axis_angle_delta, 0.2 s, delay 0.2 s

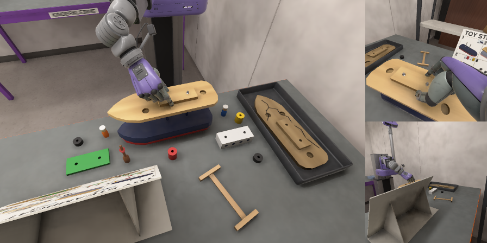R 678 -49 163, -7 47 -88, 99 17 1, 21, tips 18 18 122, 15 77 123, 7 33 70, -8 28 65, -17 31 56. Base. Camera 1102 -80 574, -61 11 -79, 17 99 1

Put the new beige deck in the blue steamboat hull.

position: 0.0 0.0 -1.0; rotation: 0.55 0.84 0.02 0.5; gripper: 0.6; thumb: 0.2 3.0 -1.0; index: 0.4 -3.0 -0.6; middle: 0.0 0.0 0.0; ring: 0.0 0.0 -0.2; little: 0.0 0.0 0.1
base: 0.0 0.0 0.0
